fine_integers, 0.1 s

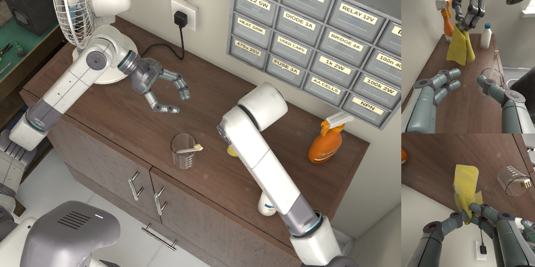R 647 -12 1000, 30 29 -91, -73 69 -2, 0, tips 0 -6 144, 12 10 145, -12 7 146. L 615 157 979, 11 -81 -58, -99 -6 -11, 28, tips 0 23 145, 12 -22 146, -12 -22 146. Camera 118 -215 1950, 41 25 -88, 53 -85 1
64685,-1162,99979,-10895,25045,2047,0,0,-586,14351,1152,1017,14499,-1151,707,14551,61515,15732,97938,16918,-16801,9819,2800,0,2333,14491,1151,-2177,14643,-1151,-2176,14621

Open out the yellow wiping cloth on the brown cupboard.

64562,-1316,104885,-10782,24700,2401,0,0,-170,14148,1152,887,14490,-1152,201,14340,61504,15708,97951,16917,-16803,9817,2818,0,2327,14496,1151,-2155,14652,-1152,-2213,14631
